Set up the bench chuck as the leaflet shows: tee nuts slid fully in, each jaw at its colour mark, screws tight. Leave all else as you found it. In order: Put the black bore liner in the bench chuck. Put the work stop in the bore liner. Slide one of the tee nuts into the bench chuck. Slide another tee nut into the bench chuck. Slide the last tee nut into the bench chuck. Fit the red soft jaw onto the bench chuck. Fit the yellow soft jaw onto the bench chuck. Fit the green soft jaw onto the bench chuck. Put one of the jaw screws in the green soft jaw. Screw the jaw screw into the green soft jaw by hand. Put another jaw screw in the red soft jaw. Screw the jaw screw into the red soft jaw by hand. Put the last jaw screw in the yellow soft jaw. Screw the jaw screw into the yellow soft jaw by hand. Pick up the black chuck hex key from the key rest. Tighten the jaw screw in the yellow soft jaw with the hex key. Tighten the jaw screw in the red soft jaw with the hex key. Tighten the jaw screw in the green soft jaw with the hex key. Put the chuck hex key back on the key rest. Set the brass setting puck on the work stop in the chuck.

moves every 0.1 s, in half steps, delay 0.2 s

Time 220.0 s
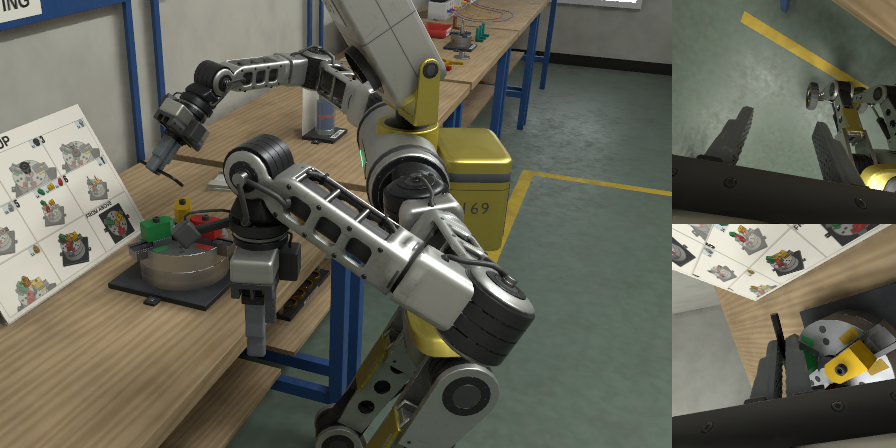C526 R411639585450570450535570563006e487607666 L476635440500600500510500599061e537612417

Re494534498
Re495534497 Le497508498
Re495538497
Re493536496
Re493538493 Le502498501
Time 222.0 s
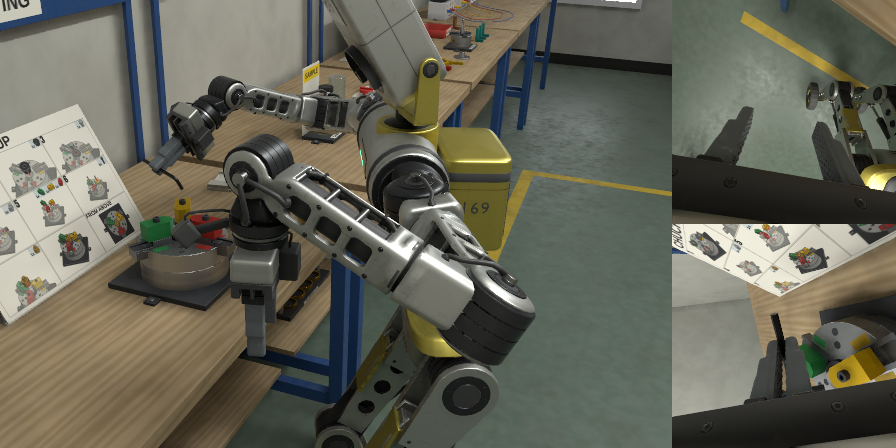C526 R412639586440550437517585550006e495634668 L476635440500600500510500599061e537612417

R507498504480494523500
R505496503481494521500
R505496503482492519500
R506498502484492520500
R507500504484494520500e523582472
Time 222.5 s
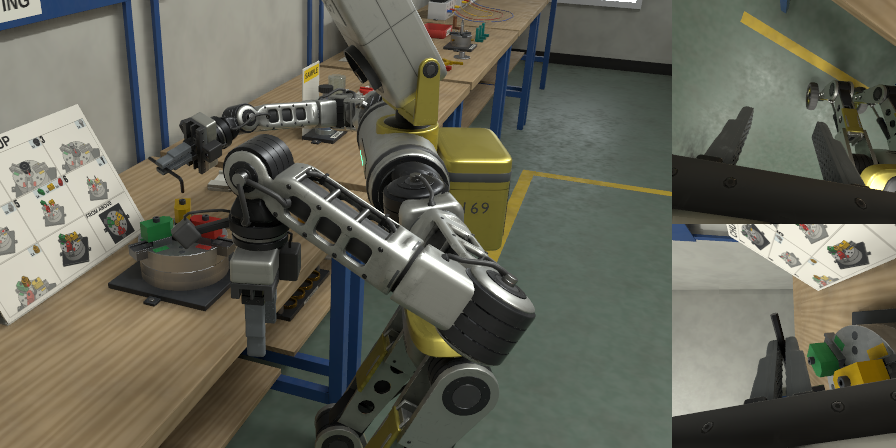C526 R415638587437520425493595531006e506634672 L476635440500600500510500599061e537611417

R507504504487496515500e522584467
R504508505491496511500e517570468
R502512501e510546475
R501514498e506528484
hold
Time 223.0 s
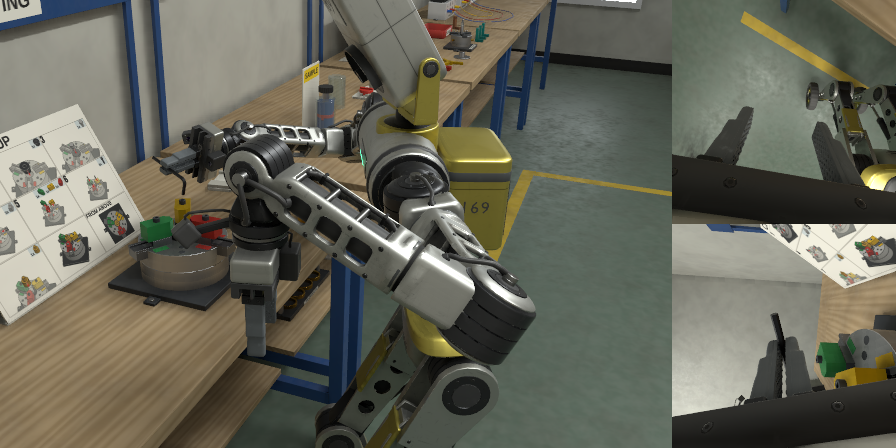C526 R416638588439501420477596518006e512652665 L476635440500600500510500599061e537611417

R500504500
hold
hold
R496500502
R492500504500498500500e494518487
R491504503500494500500
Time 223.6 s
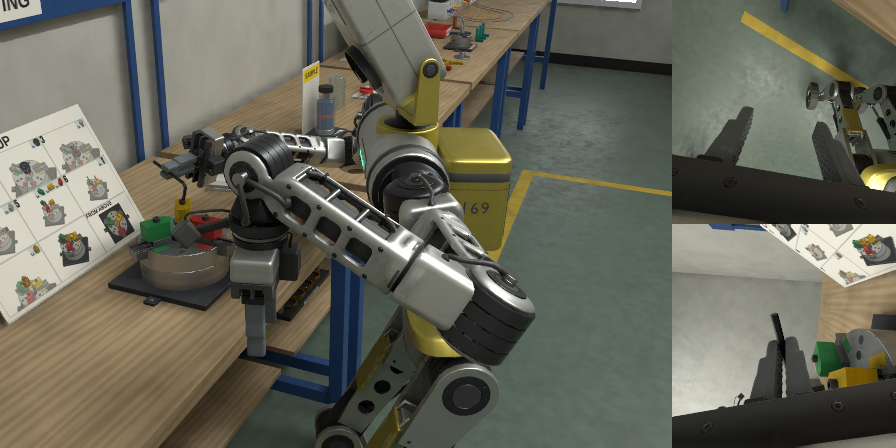C526 R416640588440500420477596518006e513656663 L476635440500600500510500599061e537612417

R492506502500492500500
R498504499500494500500e493520481
R502504497500494500500e496522481
R503502495500494500500e497518483
R502502497498496499500e496514488
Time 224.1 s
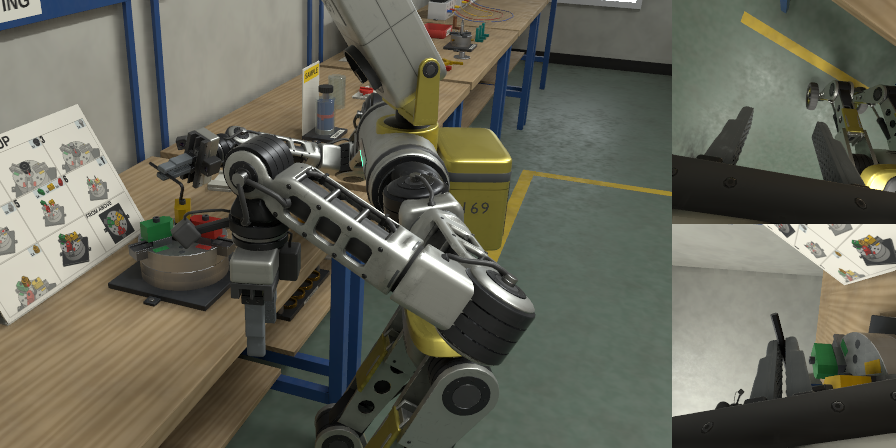C526 R414641589443500418476596517006e510661659 L476635440500600500510500599061e537611417

R498504499496496495500
R498508499492496487500
R494512501487496479500
R492514502485496476500
R493516503485500473500
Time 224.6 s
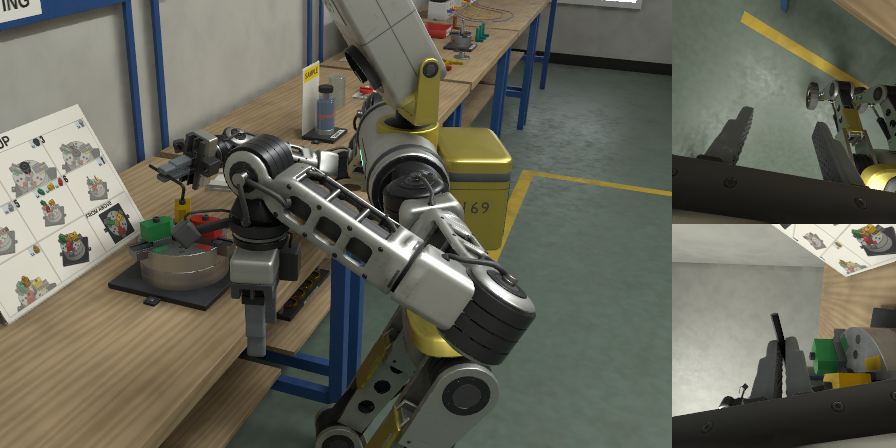C526 R414642588447499415479597512006e509664656 L476635440500600500510500599061e537611417

R494516506487504477500
R498512506493512486500
R502506508497520493500
R506504509499522497500
R506500509500518500500
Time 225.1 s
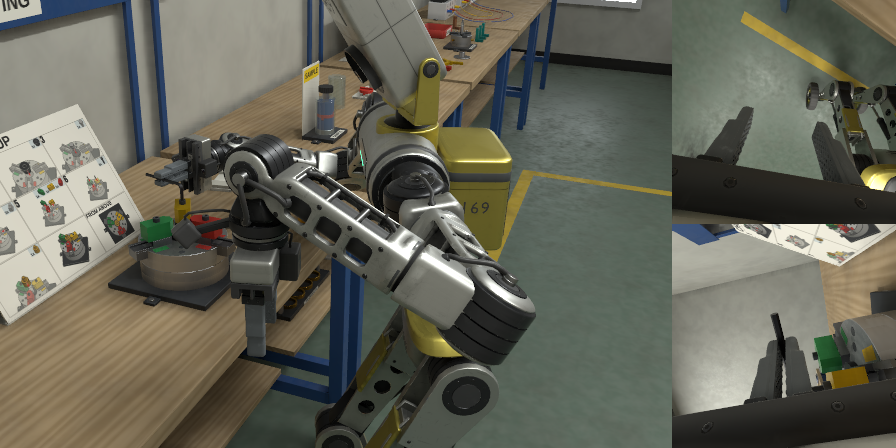C526 R413645590444499417499600500006e510663657 L476635440500600500510500599061e537611417

R502500504
R501500498500496500500
R498502496500492500500
R499502497500492500500
hold
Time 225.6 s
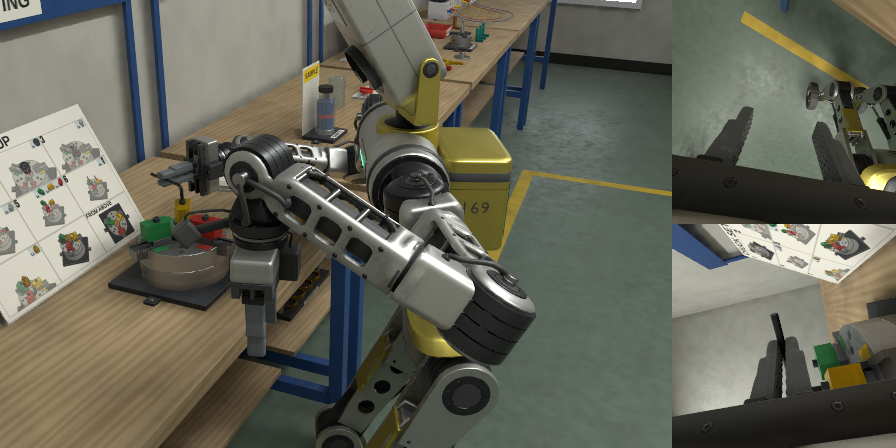C526 R413646591435500424500600500006e514661659 L476635440500600500510500599061e537611417

hold
R500498500
hold
R500500500500500500514
R500500500500500500509
hold
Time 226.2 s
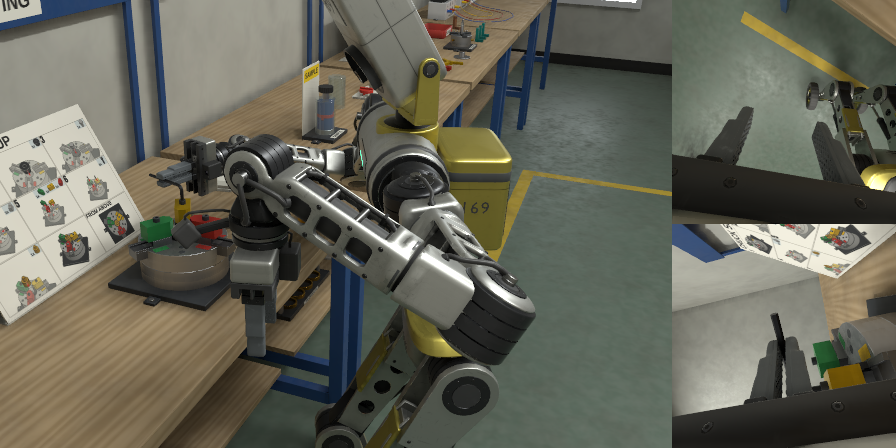C526 R413646591438500421500600500006e513662658 L476635440500600500510500599061e537611417

R498500499502500497500
R498502499507500493500
R499502497515500488500
R499502497521500483500
R500502500523500480500
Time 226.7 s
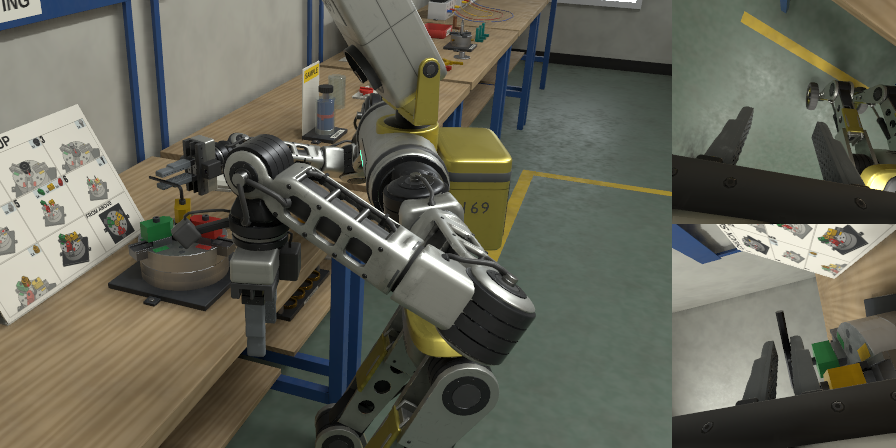C526 R413646591438503421502600502015e512660660 L476635440500600500510500599061e537611417

R499504502523498480500
R500504500525498481500
R500504500526500479500
R500506500529500474500
R499506502532500471500
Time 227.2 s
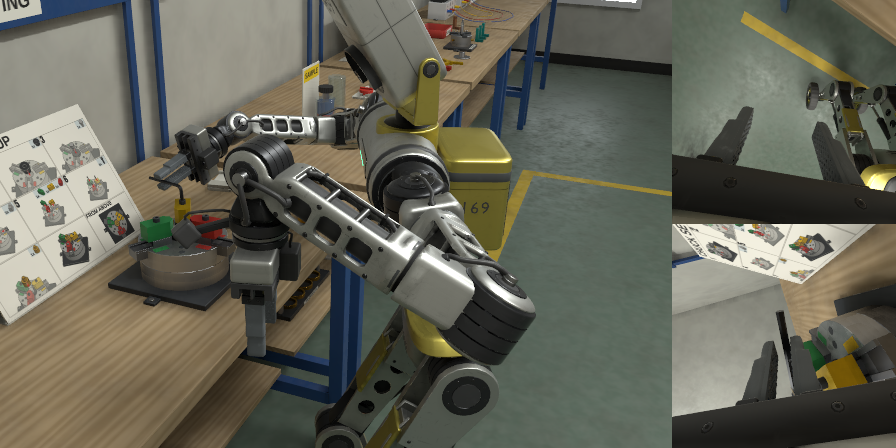C526 R413647590442530424519595523015e506643669 L476635440500600500510500599061e537611417

R499506502534500470500
R500506500537498470500
R500506500538498468500
R501506503538498468500
R502506504539498466500
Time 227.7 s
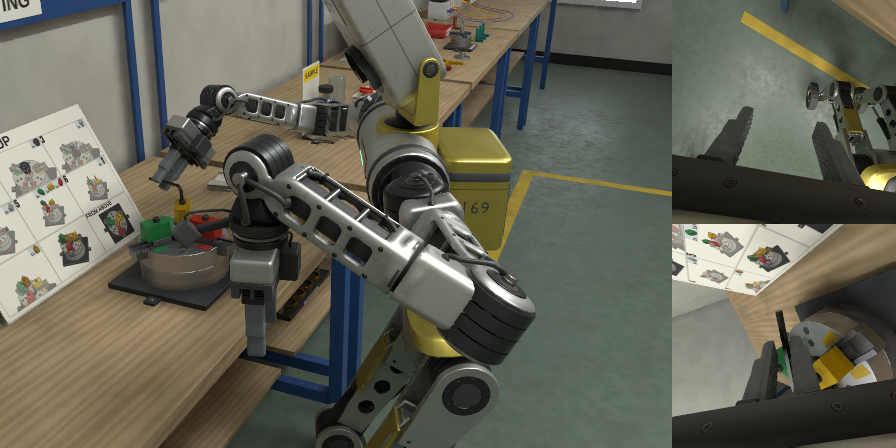C526 R413648591454565439542576549015e492638665 L476635440500600500510500599061e537611417

R505506503539498466500
R505506503538498468500
R504504505537496470500
R504502505534496470500e451454458
R502502504532498473500e461448464
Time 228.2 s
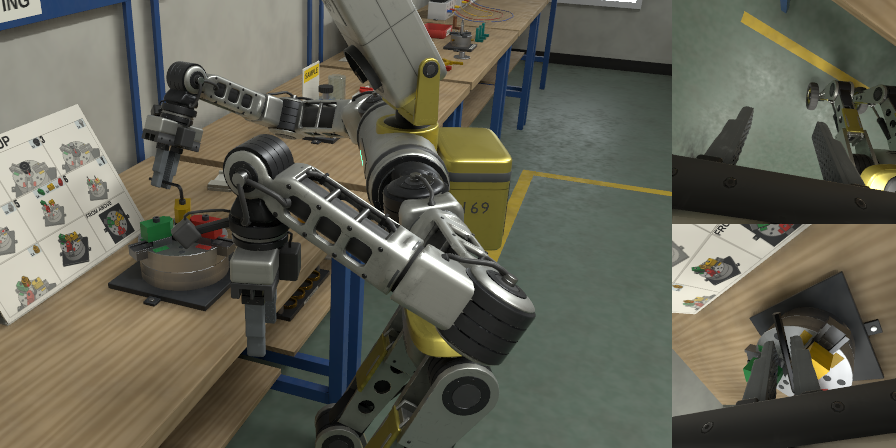C526 R413650591480592467559538571015e472632653 L476635440500600500510500599061e537611417

R502502504528498476500e469450467
R503502502522498481500
R503500502512498489500e488478485
R502500501505500496500
hold
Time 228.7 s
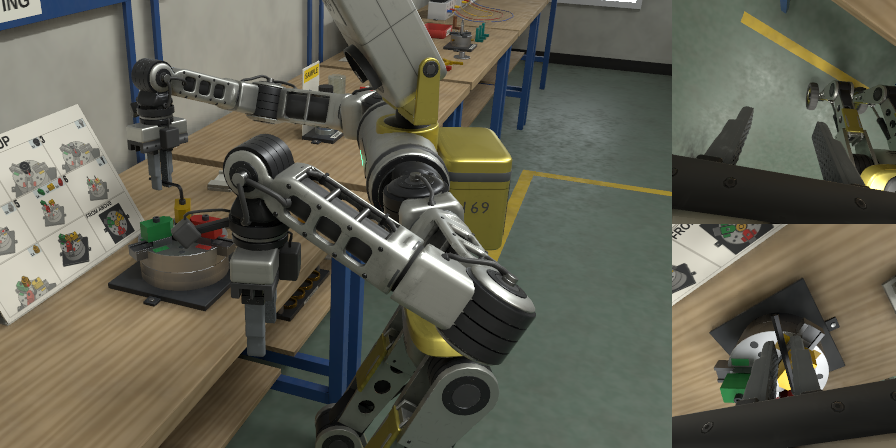C526 R414650592504600493562503578015e461620642 L476635440500600500510500599061e537611417

hold
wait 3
R499502502
R497502501500498500485e502492504
hold
hold
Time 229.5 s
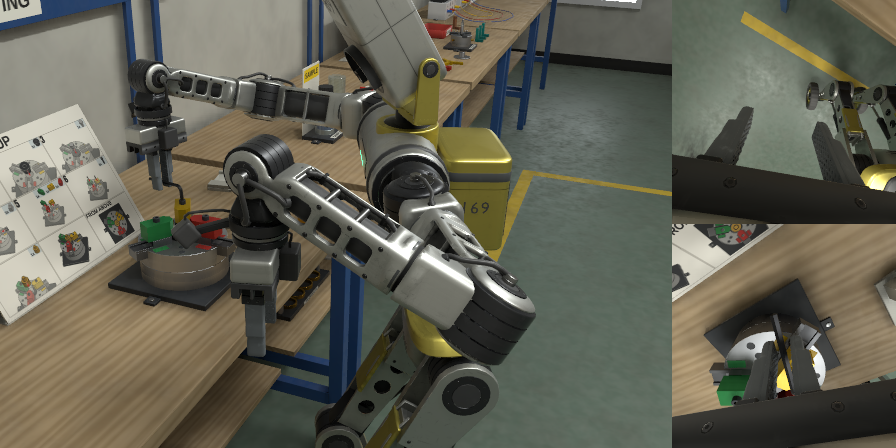C526 R414650593505600496562500579015e461619642 L476635440500600500510500599061e537611417

R500500500
hold
hold
R502498504502508504500e504488508
R506496506504518508500e509480518
R512496511507532507500e514472519
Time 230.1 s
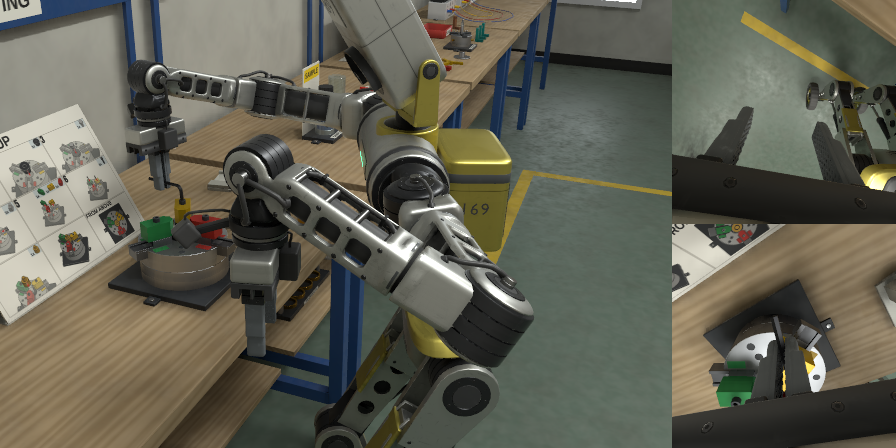C526 R414651593505600496561500579005e461618642 L476635440500600500510500599061e536612417

R515498513505542503500e514476519
R519500515502548501500e514490519
R522502514500552500500e515498520
R524502514501554498500
R525502510501554498500
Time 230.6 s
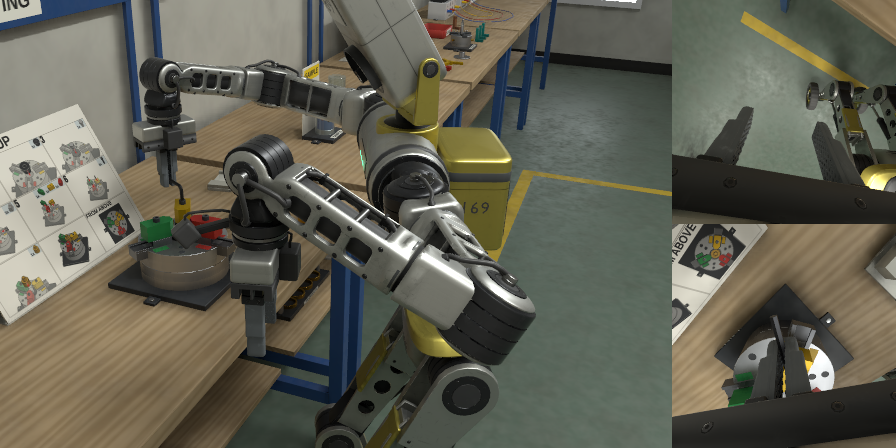C526 R417650595499600499582501557005e465613647 L476635440500600500510500599061e537611417

R526502508501554498500
R527502506498556499500
R528502502498556499500
R527502499499554497500
R527502496499554497500
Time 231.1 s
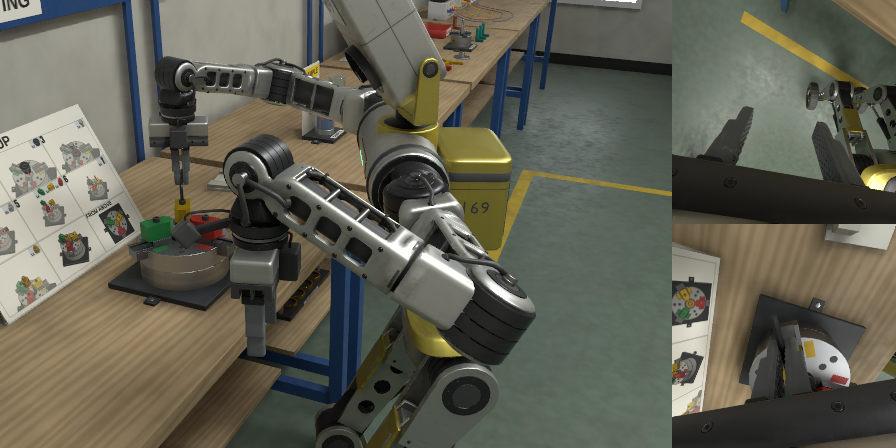C526 R423650598499600500599501510005e468613652 L476635440500600500510500599061e537611417

R528502495498556499500
R527502492498556499500
R525502488498556499500
R524502485498556499500
R523502484498556499500
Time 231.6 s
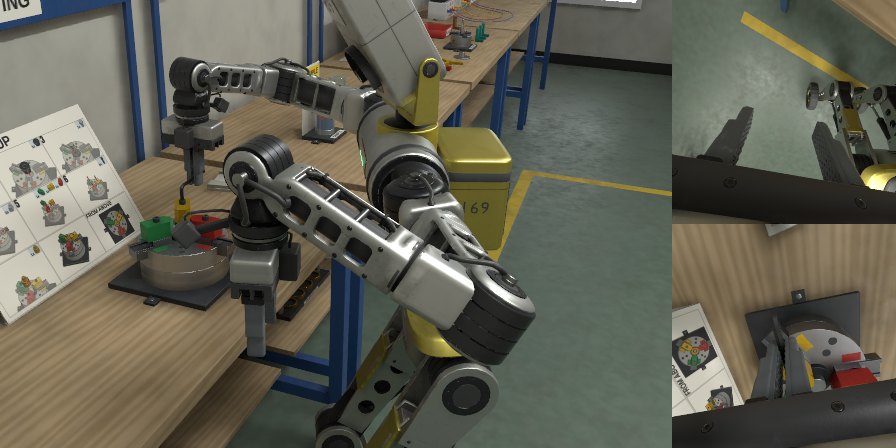C526 R430650597499600500592501461005e471613654 L476635440500600500510500599061e537611417

R522502481498556499500e498490496
R521504480499556497500
R518504476499556497500
R517504475498556499500
R515504471498556499500
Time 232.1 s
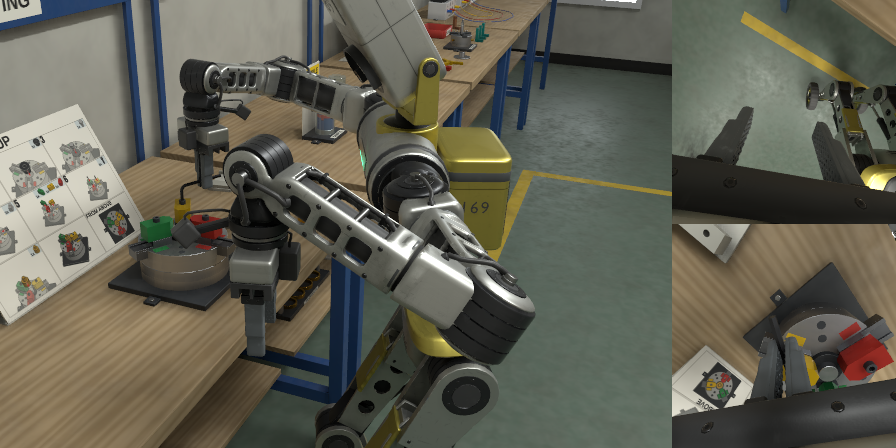C526 R435650593499600501562501422005e470611654 L476635440500600500510500599061e537611417

R512504472498552499500
R509504472498544499500
R506504473498538499500
R505504472498536499500
R503504471496534499500
